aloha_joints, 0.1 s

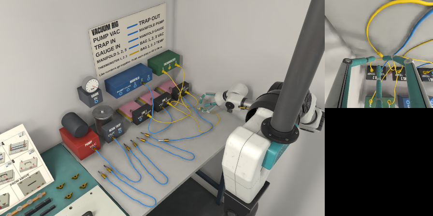R joints -17 50 2 99 37 -36 -47, 540 -564 38, 71 -4 -70, 37 87 33, 26, tips 0 -19 200, 17 10 199, -17 10 200. Torso joints 532. Base. Camera -149 555 1101, 51 -57 -64, -74 -67 0
[-0.299, 0.865, 0.031, 1.732, 0.646, -0.626, -0.825, 0.15, 0.000, -0.019, 0.200, 0.017, 0.010, 0.199, -0.017, 0.010, 0.200, 0.532, 0.000, 0.000, 0.000]

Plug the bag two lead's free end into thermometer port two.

[-0.297, 0.862, 0.027, 1.728, 0.644, -0.627, -0.825, 0.15, 0.000, -0.019, 0.200, 0.017, 0.010, 0.199, -0.017, 0.009, 0.200, 0.532, 0.000, 0.000, 0.000]
